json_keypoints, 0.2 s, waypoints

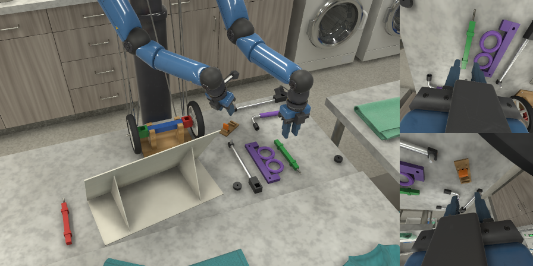R 411 200 122, -28 37 -88, -80 -60 0, 36. L 591 379 117, -1 0 -100, 10 -99 0, 28. Base. Camera 1489 -206 1062, -71 20 -68, 27 96 0
{"right": {"points": [444.5, 154.6, 228.2, 433.4, 216.4, 122.2, 388.2, 182.8, 122.3]}, "left": {"points": [592.2, 378.5, 237.2, 594.0, 354.7, 117.2, 589.0, 402.9, 117.3]}, "base": [0.0, 0.0, 0.000]}

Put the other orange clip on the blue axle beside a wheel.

{"right": {"points": [444.9, 153.3, 203.0, 434.3, 215.2, 96.9, 389.1, 181.7, 96.8]}, "left": {"points": [592.1, 378.5, 237.2, 593.9, 354.7, 117.1, 589.0, 402.8, 117.3]}, "base": [0.2, -0.1, 0.000]}
